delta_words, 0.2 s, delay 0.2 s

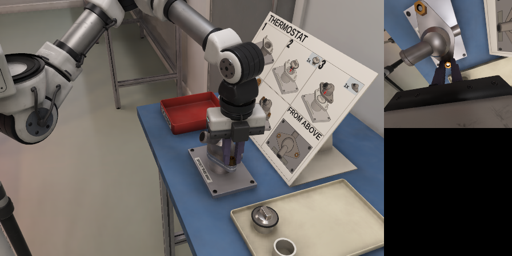R 89 487 567, 0 100 0, 99 0 16, 14. Camera 568, 0 58 81, 100 0 0

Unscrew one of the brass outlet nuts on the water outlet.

R open 15
